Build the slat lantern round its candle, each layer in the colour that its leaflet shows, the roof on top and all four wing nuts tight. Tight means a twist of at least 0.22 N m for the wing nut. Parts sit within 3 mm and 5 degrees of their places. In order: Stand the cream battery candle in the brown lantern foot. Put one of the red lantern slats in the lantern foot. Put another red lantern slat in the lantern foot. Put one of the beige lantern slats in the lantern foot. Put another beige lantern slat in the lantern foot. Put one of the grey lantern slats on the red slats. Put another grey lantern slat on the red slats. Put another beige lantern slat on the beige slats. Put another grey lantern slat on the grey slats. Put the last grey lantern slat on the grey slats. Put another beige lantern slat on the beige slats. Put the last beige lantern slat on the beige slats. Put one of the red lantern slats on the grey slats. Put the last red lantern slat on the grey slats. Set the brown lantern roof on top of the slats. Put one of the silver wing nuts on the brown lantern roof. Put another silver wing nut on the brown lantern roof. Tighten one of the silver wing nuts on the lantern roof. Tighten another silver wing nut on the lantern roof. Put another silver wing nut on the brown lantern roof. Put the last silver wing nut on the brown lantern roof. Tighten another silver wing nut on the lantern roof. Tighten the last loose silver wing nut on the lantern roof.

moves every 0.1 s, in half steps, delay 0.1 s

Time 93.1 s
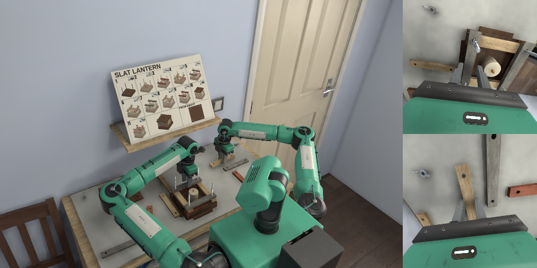C536 R539782580500600500559500419023e628721554 L493766521500600500555500416033e429722454

R487486402502446500500 L478466417500474500504e464478445
R486484398500442500500 L460472411500468500500e456480428
R486478405500442500500 L444478411498466500504
R482464414500444500500 L430482412498464500500
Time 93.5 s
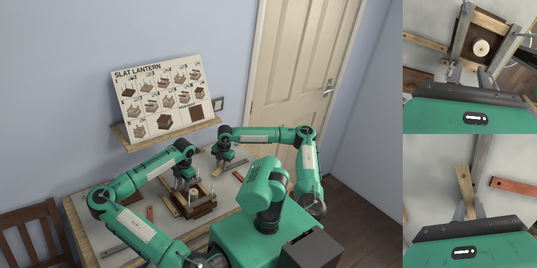C536 R536778561500600502585501447023e629720554 L488758505500600501569501428037e421717442

R477450419498444499500e473472500 L418486413498462499503
R471436423498442499500 L412488414500460498500
R468426425498442499500 L410488417500462500500
R465420424497440497500 L407490419498462500500e474510381
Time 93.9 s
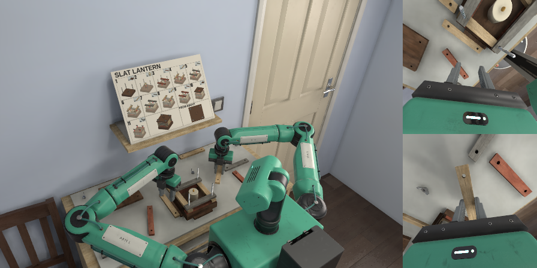C536 R531768543499600501599501489023e624714553 L470755487501600500587500451044e410718418

R461416421497438497500 L405492420498462500500e480512375
R453422425498442499500 L407492419498462500500e488520382
R449436434498450500500 L412490422498462500500e497522392
R455460449500462502500 L420490431498464500500e504516404
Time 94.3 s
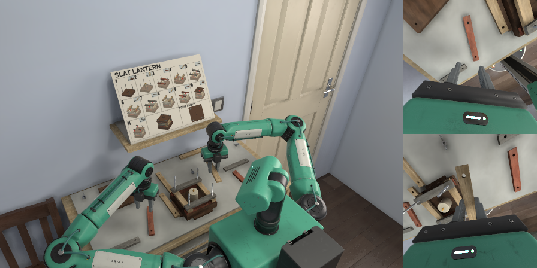C536 R522751526501600500594499534023e610706552 L449753469501600500598500478044e405721391

R466482463500476502500 L431490436500470500500
R483502479500488502500 L456490453500480502500
R496514493 L477492471499486502500
R502512501 L491494490
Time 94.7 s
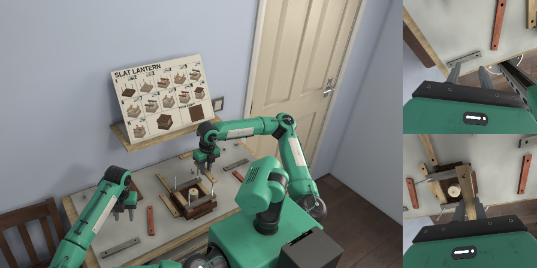C536 R513746517500600500585500553023e600703550 L434752455501600501600499500044e406725371

hold
hold
L501500498
hold
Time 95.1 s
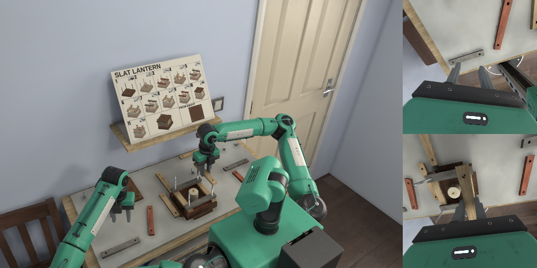C536 R513748518500600500585500553023e599704551 L433751454500600500600500503044e407725370

L504498499
hold
hold
hold
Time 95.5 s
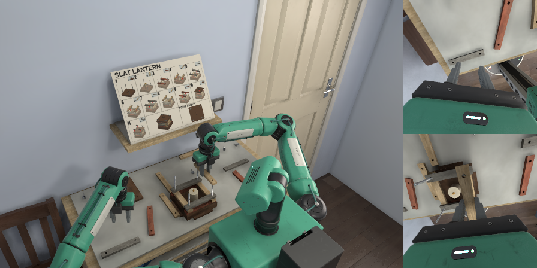C536 R513748518500600500585500553023e599704551 L432751454500600500600500503044e407725370

hold
R504500499 L504498501
R506500501 L506498501
hold
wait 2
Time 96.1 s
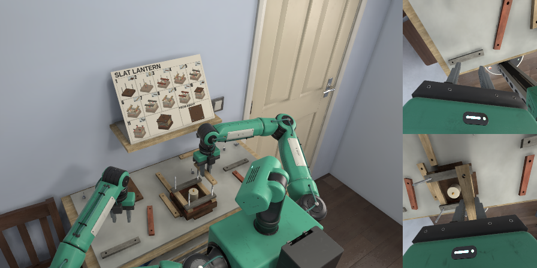C536 R513748518500600500585500553023e600704551 L433751454500600500600500503044e407725370

R504502501
R506508501
R506510501
R504510499
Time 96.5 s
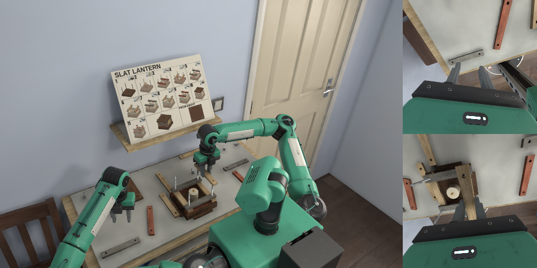C536 R514749518500600500585500553023e600704551 L433751454500600500600500503044e407725370

R502510500
R502512500
L502498501
L502498501
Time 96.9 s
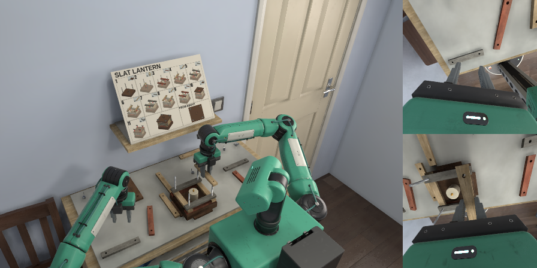C536 R514749518500600500585500553023e600705551 L433751454500600500600500503044e407725370

hold
hold
hold
hold
R502520500
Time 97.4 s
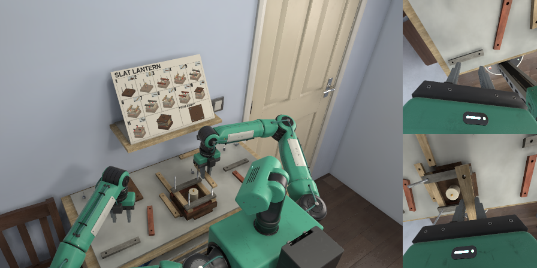C536 R514751518500600501585500553023e600706551 L433751454500600500600500503044e407725370

R502542500e497518505
R502564501e500526508
R504568501
R504556501
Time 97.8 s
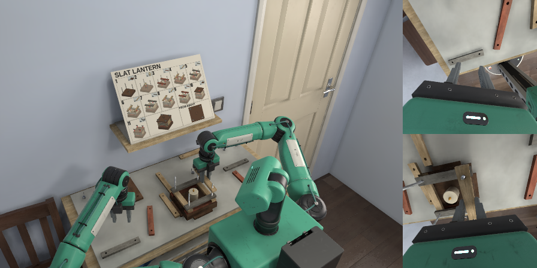C536 R514759518500600500585500553023e600709552 L433751454500600500600500503044e407725370

R504534501
R504514501
R504506501502500500515
R504502501502500500510
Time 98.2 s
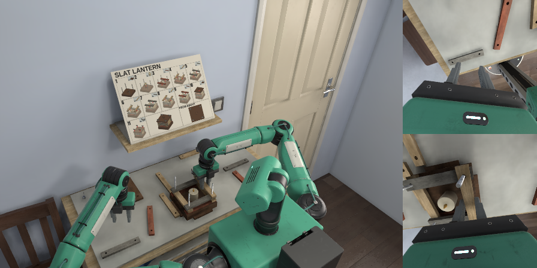C536 R514768518500600499585500553023e600713554 L433751454500600500600500503044e407725370

hold
R502498500
hold
hold
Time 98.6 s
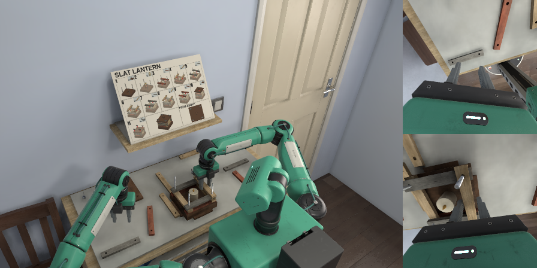C536 R514768518500600500585500553033e600714554 L433751454500600500600500503044e407725370

hold
hold
R504484499 L501508498500512500500
R500470500 L499520494500526500500
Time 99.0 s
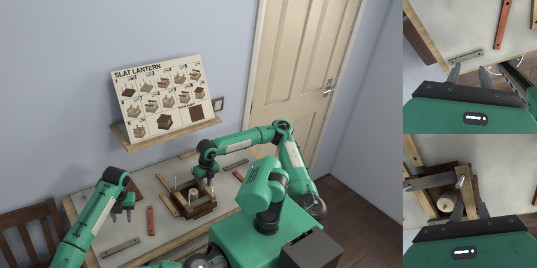C536 R514768518500600500585499553033e600713554 L433752454500600500600500502044e407725370

R484466492500504500500 L495536489500550500500
R464468480500508500488 L494550483500570500500
R439478469500514500500 L493560479500582500500
R419488462500518500477e412482476 L495564479500588500500
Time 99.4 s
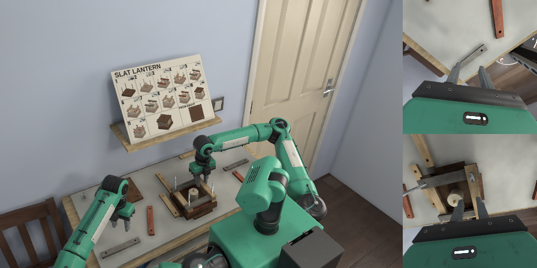C536 R510762517500600500586500551030e595710552 L432759452500600499595499468044e407729366

R408500460500520500500e402484468 L495566479502584500500
R407512463502520500495 L495564481502572500500
R408530466502520500500 L499552488500546502500
R413546473502522500500 L501536496500520502500
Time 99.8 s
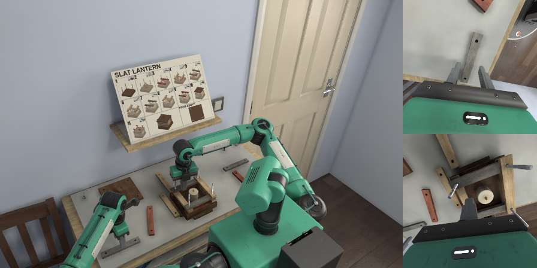C536 R487762507502600501593498536000e574707546 L430776447501600500555499416044e409734358

R435560487500522502500 L504518499
R462566495499518504500
R485556499499510506500 L504496501500500500500
R499536502499504504500
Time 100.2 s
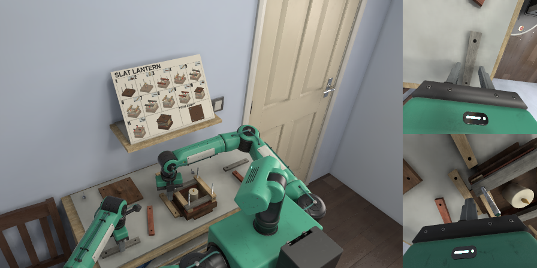C536 R474776504502600500598498522000e560713540 L430780447500600500551500414044e409735357

R504518501
hold
R502498500
hold
hold
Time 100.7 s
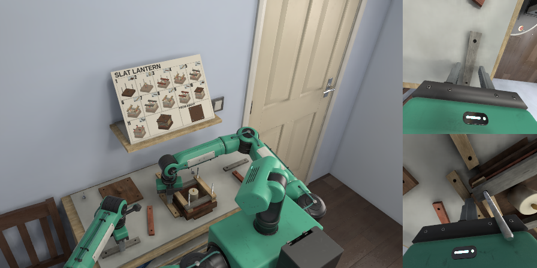C536 R474779505500600500598500521000e560716541 L430780447500600500550500414044e409735357

R501504498
R499512494
R498514492
R498510492
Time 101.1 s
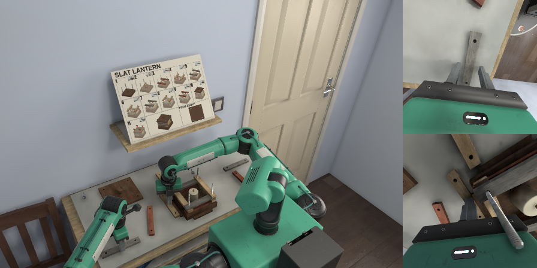C536 R474781504500600500598500521000e559717541 L430780447500600500551500414044e409735357

R494504493 L504498499
R487502491
R480502484
R477502481
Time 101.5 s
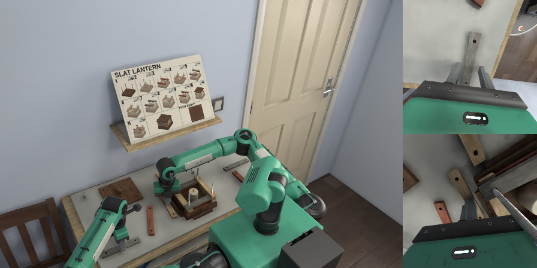C536 R471782502500600500598500521000e557718540 L430780447500600500550500414044e409735357

R480502484
R485500487
R492492492
R499486496500498500500
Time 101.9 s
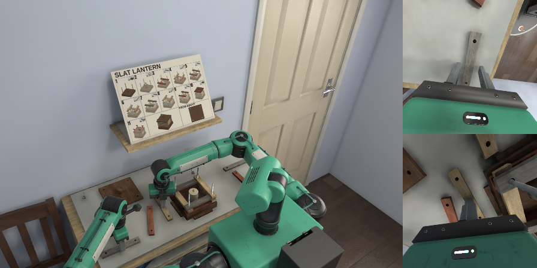C536 R466782499500600500598500521000e552718536 L430780447500600500551500414044e409735357

R504484499500488502500
R504488501500476502500
R505494503500466500500e500500500
R505496503500460500540
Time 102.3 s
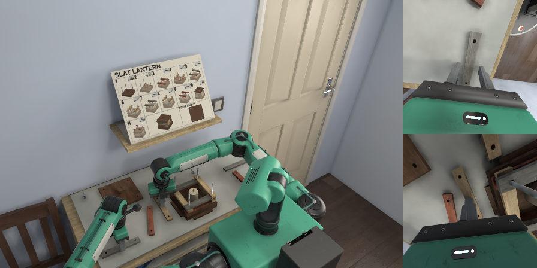C536 R466779499500600500595500530000e552718536 L430780447500600500551500414044e409735357

R503496503500466500540
R504498501500478500536
R504498499500488500500
hold
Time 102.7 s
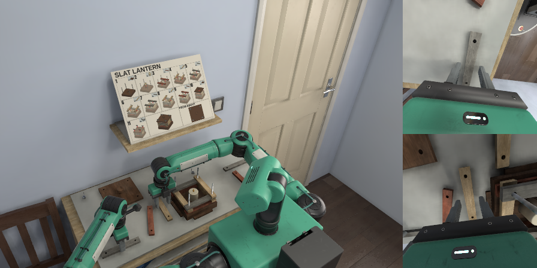C536 R467779500500600500585500553044e552718537 L430780447500600500550500414044e409735357

hold
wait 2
R504508499500506500500
R504518499500508500500
R502524500500506500500
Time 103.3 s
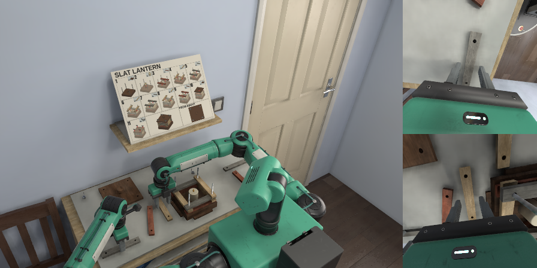C536 R467780500500600500585500552044e552718537 L430780447500600500551500414044e409735357

R502524500500504500500
R504512499
R504502499
hold
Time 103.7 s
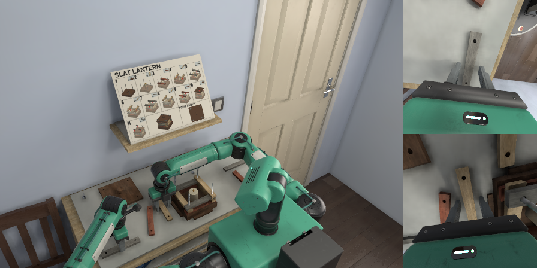C536 R467785500501600500587500550044e552721537 L430780447500600500551500414044e409735357

R502498500500500502460
R502498500500500502460
R504498499500500500460
R504498499500500500477
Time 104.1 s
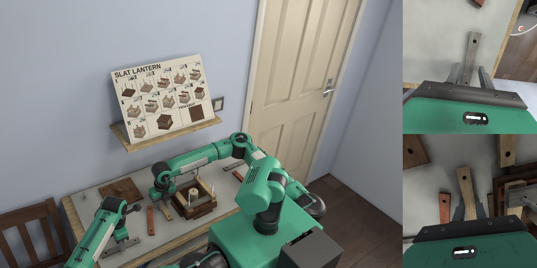C536 R467785500500600500587500550023e552721537 L430780447500600500550500414044e409735357

R502498500
hold
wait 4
R503482497
R505464497
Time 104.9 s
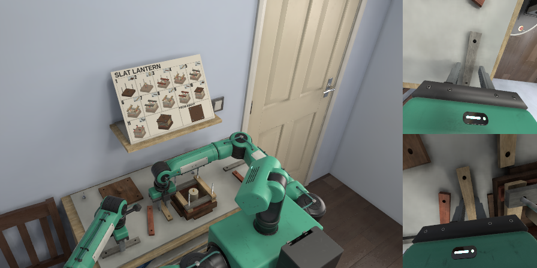C536 R467785500500600500587500550023e552721537 L430780447500600500550500414044e409735357

R514436499
R522410499500498500500
R537392499500496500500
R551390500500494500500e541440507
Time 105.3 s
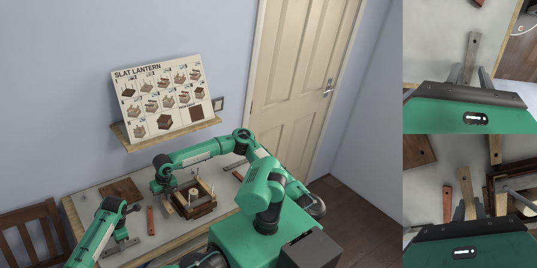C536 R469771500500600500587500550023e555714537 L430780447500600500550500414044e409735357

R561396506500494500500
R566408511
R561438514500498498500
R549468515
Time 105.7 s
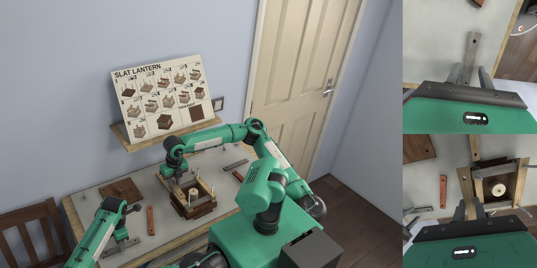C536 R481749501499600501585501553023e566702540 L430780447500600500550500414044e409735357

R529498510
R513514501
R504514499
hold
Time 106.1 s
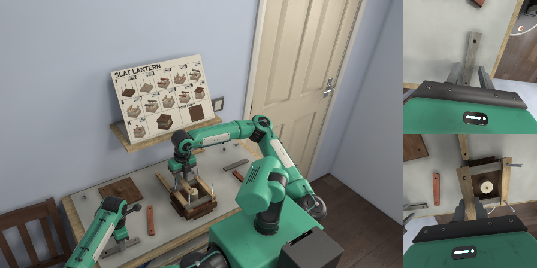C536 R488747503500600500584500554023e572701542 L430780447500600500550500414044e409735357

hold
hold
hold
R501502498
R501508498
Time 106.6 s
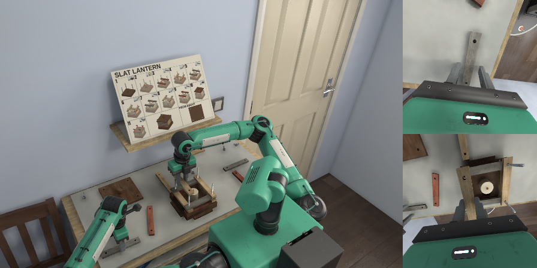C536 R488748503500600500584500554023e572702542 L430780447500600500551500414044e409735357

R503510497
R504510499
R502508501
R502508501
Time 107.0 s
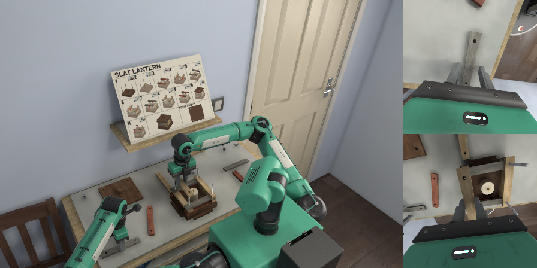C536 R488750503500600501584500554023e571703543 L430780447500600500550500414044e409735357

hold
hold
hold
R502514500 L502508500
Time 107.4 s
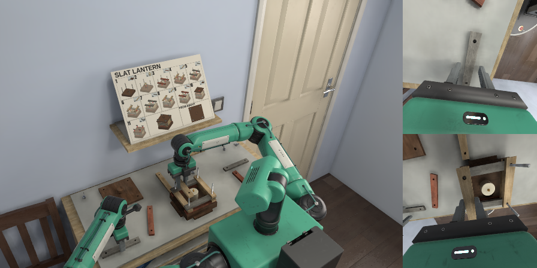C536 R488751503500600500584500554023e571704543 L430780447500600500550500414044e409735357

R502536500 L502516500
R502558501e496526507 L504520499
R502568501e494532508 L504518501500502500460
R502554501e496528507 L502510501500502500460
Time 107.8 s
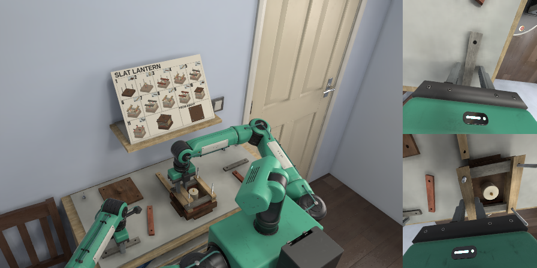C536 R488761503500600500584500554023e571707544 L430783447500600500550500414044e410736357

R504534501 L502502500500500500460
R504514499 L502498500500500500476
R502504500500500500514
R502498500500500500510
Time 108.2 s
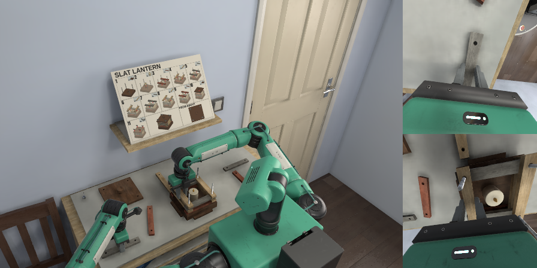C536 R488768503500600500584500554023e571711545 L430784447500600500550499413023e409736357

hold
hold
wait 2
R504484499 L504480501
R506470501500502500500 L512462505
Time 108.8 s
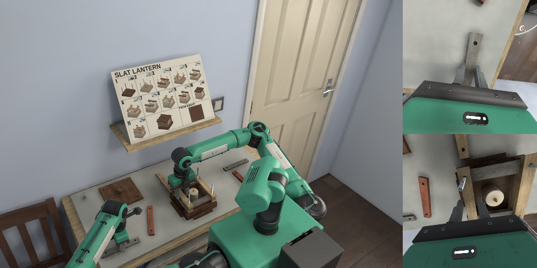C536 R488768503500600500584500554033e571711545 L430784447500600500550499413023e409736357

R521466511500510500500 L534446521500498502500e489482540
R541468527500522500500 L558436538e482472570
R565474548500534500500 L578430551e479468591
R583484564500544500503 L588432557
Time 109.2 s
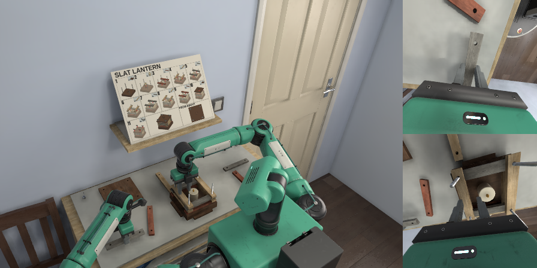C536 R492761506500600500589500546033e576708546 L436774452500600500551500414023e407732365

R591496573500548500500 L592434560500498498500
R594504574500550500503e610502521 L593434562
R589510573500550500500e604504514 L593436562
R585514570500548500503e599514509 L594438560502498500500
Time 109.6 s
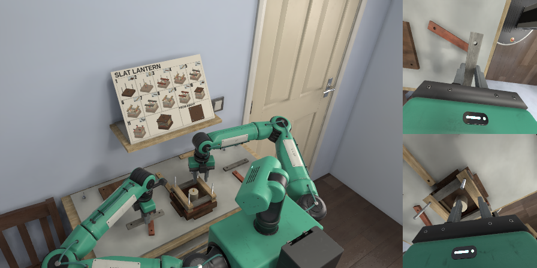C536 R511760521500600500599500512039e599707552 L456759465500600500551500414023e405723391

R583520573500548500500e594520504 L596446559
R586526576500550500500e597524500 L596454559
R585528582500550500500e596526496 L599464561
R582530585502552500500e586526492 L605474561500498498500
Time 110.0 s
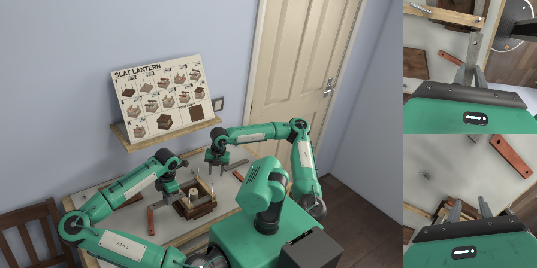C536 R529765538500600500597500474042e621711553 L477747478500600500552500415023e411712417

R575528581502550500500 L607484563
R566526577500546502505 L600492558500500500500e567468599
R559524583500546500500 L583500548
R554520588502546500500 L564506536
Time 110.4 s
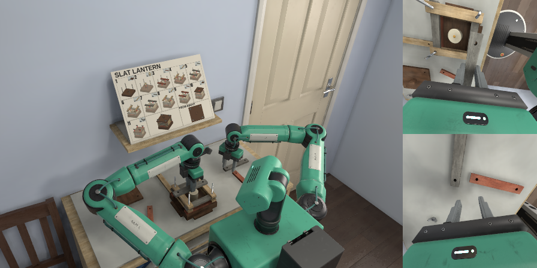C536 R546772556499600500580501440047e640717550 L500744492500600499553499415023e425703441

R542518580500542498497 L533516519
R530518567500534498500 L509522504
R518518541501520498500 L500514498502500500500
R508516517502510500500e496498501
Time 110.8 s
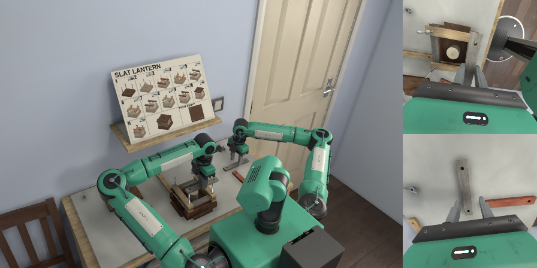C536 R556777575500600499557500418044e646721549 L509747498500600499553499415023e431703450

R501508504e496496501
hold
hold
hold
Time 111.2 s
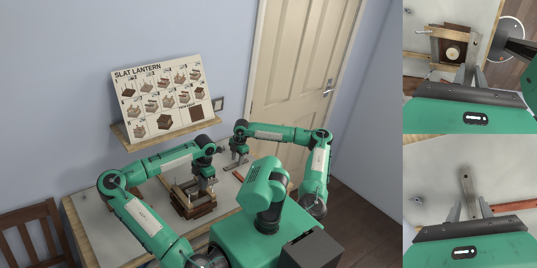C536 R557779577500600500553500415044e646721549 L509747498500600500553500415023e431704450

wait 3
L497498497
R497496495 L495500495
hold
R497498497
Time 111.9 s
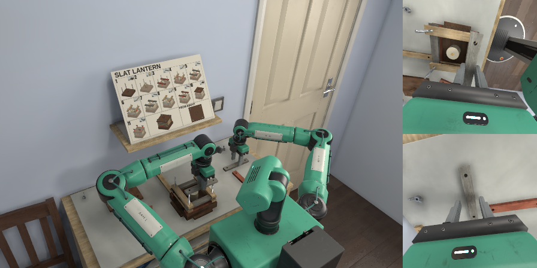C536 R557779577500600500554500416044e646721549 L509748498500600500553500415023e431704449

hold
R500498498
hold
L499502496
L500506498
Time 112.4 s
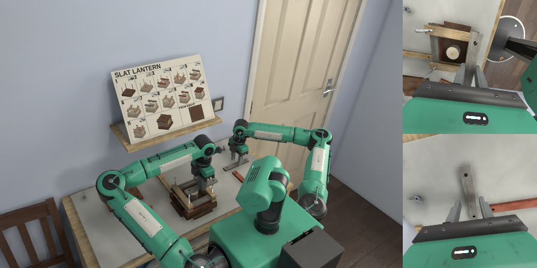C536 R557779577500600500554500416044e646721549 L509748498500600500553500415023e430704449

L498510499
L500510498
L500510498
L501508498
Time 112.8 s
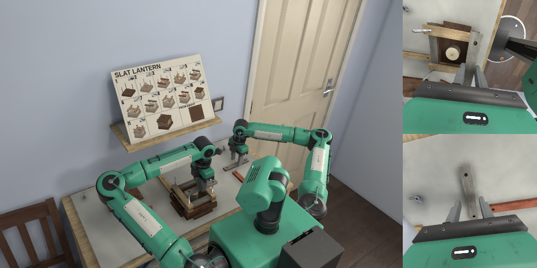C536 R557779577500600500554500416044e646721549 L509750498500600500553500415023e430705450

hold
hold
hold
R501508496 L499512496
R501520496 L500530498
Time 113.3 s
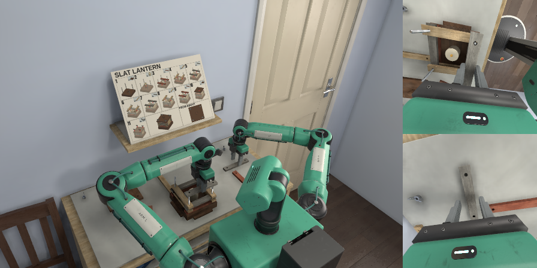C536 R557779577500600500554500416044e646721549 L509751498500600500553500415023e430706450

R501524496 L500548500
R500520498500500500460 L500556500e496528507
R501512498500500500460 L502548500e498524507
R501502498500500500460 L501530498e497516503
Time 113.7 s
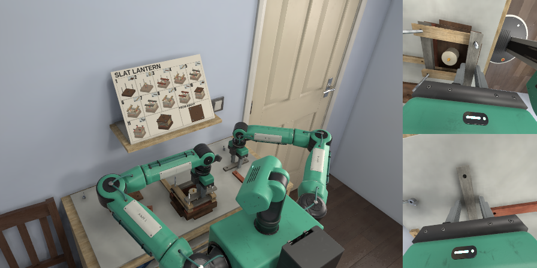C536 R557784577500600500554500416044e646723549 L509761498500600499553500415023e429710451

R500498498500500500477 L501514498
L501502498500500500514
L501500498500500500510
hold
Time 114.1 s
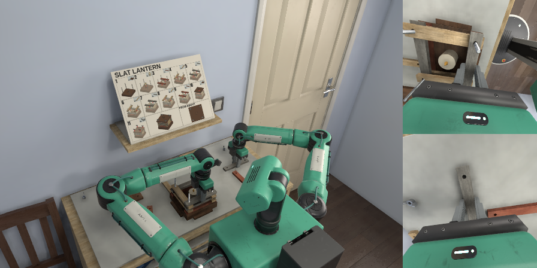C536 R557785577500600500554500416023e646723549 L509765498500600500553500415024e429712452

L500498498
hold
hold
R498484492 L497484497
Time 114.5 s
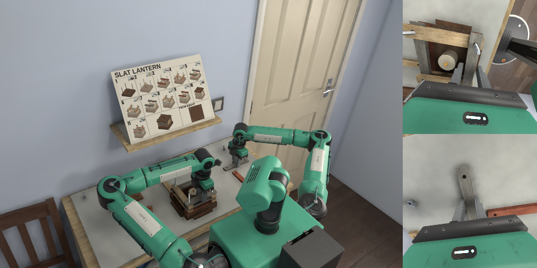C536 R557785577500600500554500416023e646723549 L509765498500600499553500415033e429712452

R494468485 L495472495500498500500
R482454459 L479472482500496500500
R467448432502500501500 L458480469500494500500
R455448414502498501500 L434484454500490500500
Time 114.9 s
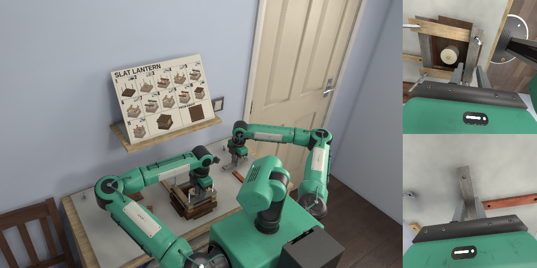C536 R554778571499600500554501416023e645721549 L506760496500600499555500416033e428711449

R448450410e463470507 L419484443500484500503
R444452413500498500500e450464508 L411486437500476500500e444502396
R441456417e441466510 L406490432500468500505e448506385
R432452420e424464510 L399488431500460500500e452512376
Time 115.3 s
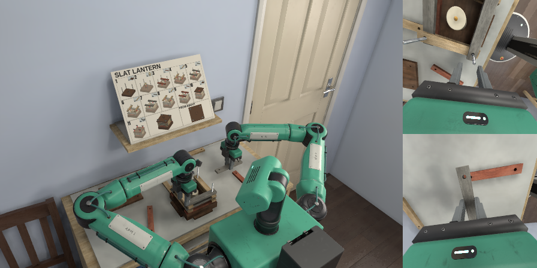C536 R543767552499600501555502416023e638714550 L488758484500600500567500425041e416711431

R422446422498498499500e409460507 L392486433500452500503e461516370
R418448425e402460503 L388486436500448500500e473520369
R416450432498500499500e400460495 L387486439498446500500
R415452438 L387486441499446502500
